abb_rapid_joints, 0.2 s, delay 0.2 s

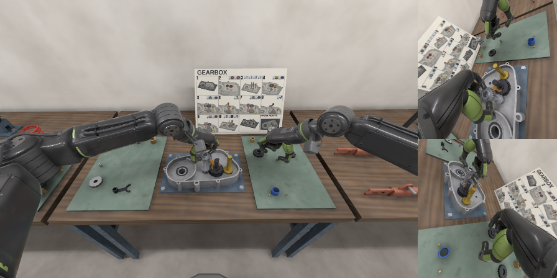R joints 79 63 -81 105 91 -53 -10, 488 -221 98, 0 0 -100, 64 77 0, 22, tips 16 21 106, 17 73 108, 6 44 74, -10 40 66, -22 39 60. L joints 80 31 -82 103 69 -62 24, 484 13 97, -4 3 -100, -65 76 4, 18, tips 16 -24 107, 17 -69 108, 6 -44 65, -10 -42 57, -22 -41 52. Torso joints 335. Base. Head 0 43. Camera 106 -1 541, 73 0 -68, 0 -100 0
T_ROB_R: MoveAbsJ [78.8,62.7,-81.4,105.0,91.1,-53.4,-10.4], vmax, fine, tool0;
T_ROB_R: g_MoveTo 22.0;
T_ROB_R: Set_thumb [16.4,21.2,106.2];
T_ROB_R: Set_index [16.9,72.7,107.8];
T_ROB_R: Set_middle [6.4,43.8,73.8];
T_ROB_R: Set_ring [-10.1,40.3,66.2];
T_ROB_R: Set_little [-21.7,39.0,59.9];
T_ROB_L: MoveAbsJ [79.9,31.3,-82.2,102.9,69.3,-62.0,23.9], vmax, fine, tool0;
T_ROB_L: g_MoveTo 17.8;
T_ROB_L: Set_thumb [16.4,-23.8,106.8];
T_ROB_L: Set_index [17.0,-68.6,107.6];
T_ROB_L: Set_middle [6.3,-44.5,64.9];
T_ROB_L: Set_ring [-10.5,-41.8,57.4];
T_ROB_L: Set_little [-21.5,-40.7,52.5];
Set_torso [335.3];
Set_base [0.0,0.0,0.0];
Set_head [0.0,43.0];

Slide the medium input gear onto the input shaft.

T_ROB_R: Set_thumb [16.4,21.0,106.2];
T_ROB_R: Set_index [17.4,73.4,107.6];
T_ROB_R: Set_middle [6.5,43.5,73.7];
T_ROB_R: Set_ring [-10.1,40.4,66.3];
T_ROB_R: Set_little [-21.5,38.9,59.9];
T_ROB_L: MoveAbsJ [79.5,31.3,-82.4,102.9,68.8,-61.7,23.9], vmax, fine, tool0;
T_ROB_L: g_MoveTo 2.6;
T_ROB_L: Set_thumb [16.6,-26.6,105.8];
T_ROB_L: Set_index [17.1,-65.1,106.5];
T_ROB_L: Set_middle [6.3,-44.6,64.9];
T_ROB_L: Set_ring [-10.7,-42.1,57.0];
T_ROB_L: Set_little [-21.1,-40.7,52.5];
Set_base [-0.2,-0.2,0.0];
Set_head [0.1,43.0];
